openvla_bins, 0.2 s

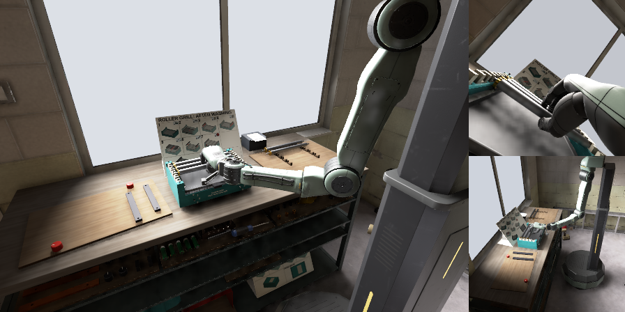R -122 41 1088, -27 38 88, -33 -90 29, 16, tips 19 37 148, 30 71 150, 8 72 149, -14 51 68. Base. Camera 633, -1 -90 -44

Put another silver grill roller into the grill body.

128 128 129 128 128 128 3 128 125 130 128 130 129 129 130 129 128 128 128 128 128 128
